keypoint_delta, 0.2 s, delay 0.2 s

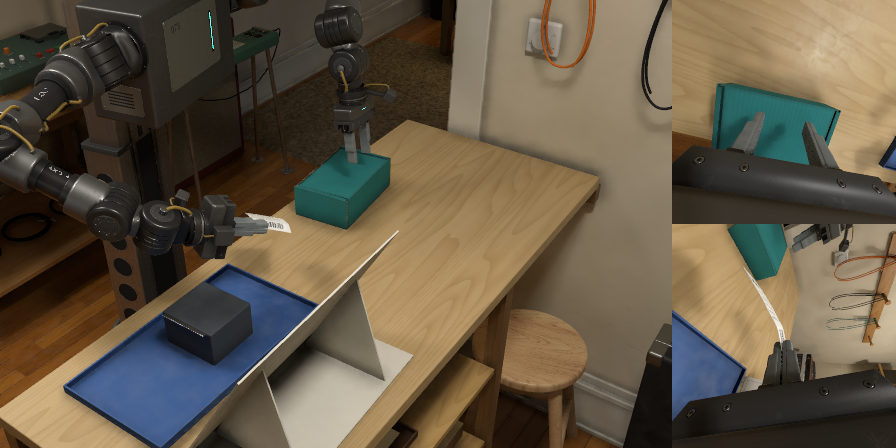R -155 861 1262, 81 33 48, 27 -94 19, 0. L 41 891 1600, 10 98 -14, -49 -7 -87, 53. Base. Camera 1879, -1 56 83, 100 1 0

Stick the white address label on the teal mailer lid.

R562517537469475553462483551 L453498506517502510510496497 B500500500
